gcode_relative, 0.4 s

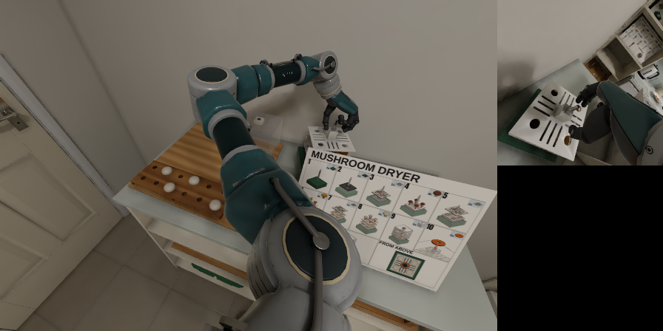R 14 -719 233, -2 2 -100, -96 -29 1, 46, tips 15 17 124, 24 77 125, 7 77 125, -10 41 65, -22 40 59. Base. Head -68 45. Camera 82 -83 613, 26 -65 -71, -93 -37 0

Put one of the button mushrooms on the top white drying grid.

G91 G1 X-3.6 Y13.1 Z16.1
M100 (ring) 0.1 -0.7 1.6
M100 (little) -0.5 -1.0 1.2
